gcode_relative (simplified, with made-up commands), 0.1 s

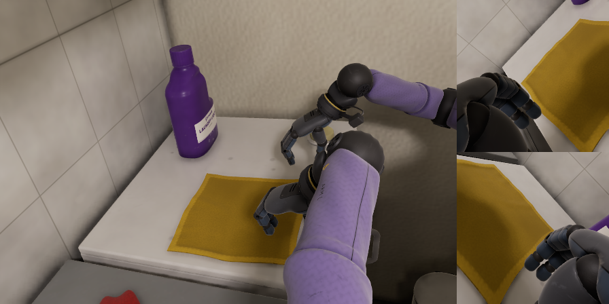R 534 -343 67, 5 2 -100, 97 23 5, 45, tips 17 11 106, 26 71 107, 7 71 107. L 520 -69 108, 3 0 -100, -99 13 -3, 45, tips 17 -11 106, 26 -71 107, 7 -71 107. Camera 413 397 580, 32 -78 -54, -94 -30 -13

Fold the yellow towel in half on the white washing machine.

T1 G91 G1 X0.1 Y0.2 Z-3.1 A0.0 B0.0 C0.0 S47.4
T2 G91 G1 X1.0 Y-2.5 Z-13.1 A0.4 B0.0 C-0.3 S47.4
